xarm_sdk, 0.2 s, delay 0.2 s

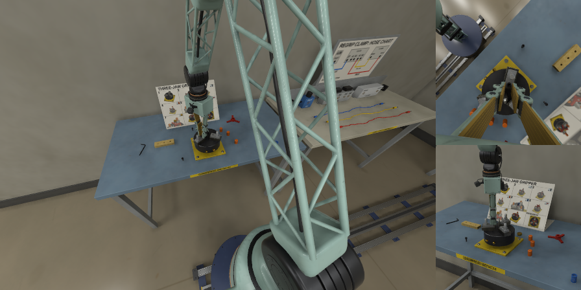R 693 116 147, 0 0 -100, 79 61 0, 19. Camera 56 190 745, 65 -17 -74, -26 -97 0
arm.set_servo_cartesian([693.2, 115.7, 147.3, 179.8, 0.1, 127.8])
arm.set_gripper_position(91)

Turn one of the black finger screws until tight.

arm.set_servo_cartesian([696.3, 120.9, 146.9, 179.9, 0.1, 164.4])
